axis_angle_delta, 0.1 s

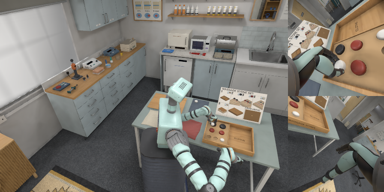R 453 -214 188, 0 0 -100, 94 35 0, 81, tips 13 -10 103, 18 89 104, 3 90 105. L 447 296 92, 0 1 -100, -95 -32 -1, 26, tips 13 -19 105, 18 -58 105, 3 -57 105. Base. Camera -28 -966 1296, -11 81 -57, 99 9 -6

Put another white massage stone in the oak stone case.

right thumb: 0.0 0.0 0.0; index: 0.0 0.0 0.0
left position: 0.2 -5.3 0.0; rotation: -0.09 0.11 -0.99 4.0; gripper: 1.1; thumb: 0.1 -1.7 -0.4; index: 0.0 1.0 -0.3; middle: 0.1 0.5 -0.2
base: 0.0 0.0 0.0
